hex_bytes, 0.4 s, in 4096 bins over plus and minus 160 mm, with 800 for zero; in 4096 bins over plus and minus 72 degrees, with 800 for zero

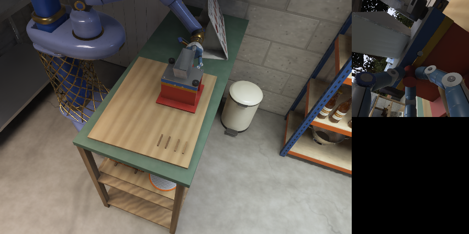R 119 812 943, -19 5 -98, 2 100 4, 20, tips 0 -18 146, 15 9 146, -17 10 146. Base. Camera 938, 5 79 61, 100 -6 0

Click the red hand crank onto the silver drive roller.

7EB7DF7497F87AF7FCB8780078880B87F847805797830806800800800
